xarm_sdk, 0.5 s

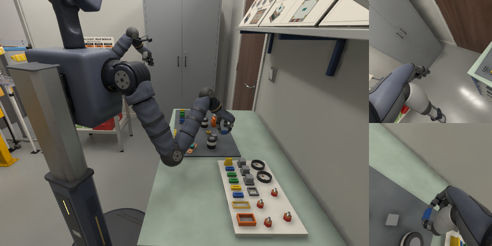R 375 -523 100, 1 0 -100, 40 -92 0, 14, tips 15 26 124, 15 65 125, 6 45 62, -10 43 56, -22 42 51. L 615 69 340, 0 0 -100, -100 0 0, 96, tips 15 12 123, 21 -106 124, 4 -106 125, -13 -107 122, -28 -104 102. Base. Camera -479 -664 572, 82 35 -45, 39 -92 0
right.set_servo_cartesian([375.4, -522.9, 99.5, 179.9, -0.4, 23.8])
right.set_gripper_position(120)
right.move_thumb(15.1, 26.3, 124.0)
right.move_index(15.0, 65.0, 125.1)
right.move_middle(6.0, 44.7, 62.3)
right.move_ring(-10.3, 42.6, 55.6)
right.move_little(-22.1, 41.8, 51.0)
left.set_servo_cartesian([615.4, 69.4, 339.7, 179.9, 0.0, -90.0])
left.set_gripper_position(850)
left.move_thumb(15.0, 12.0, 123.1)
left.move_index(21.1, -105.6, 124.2)
left.move_middle(4.0, -106.2, 125.3)
left.move_ring(-12.6, -106.9, 121.5)
left.move_little(-28.1, -104.4, 102.2)
base.move(0.0, 0.0, 0.0)

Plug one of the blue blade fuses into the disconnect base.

right.set_servo_cartesian([261.0, -568.0, 98.6, 179.9, -0.1, 23.7])
right.set_gripper_position(2)
right.move_thumb(15.1, 42.3, 120.0)
right.move_index(18.0, 50.3, 120.9)
right.move_ring(-10.6, 42.0, 55.8)
right.move_little(-21.7, 41.8, 51.2)
left.set_servo_cartesian([615.4, 69.7, 339.8, 180.0, 0.0, -90.0])
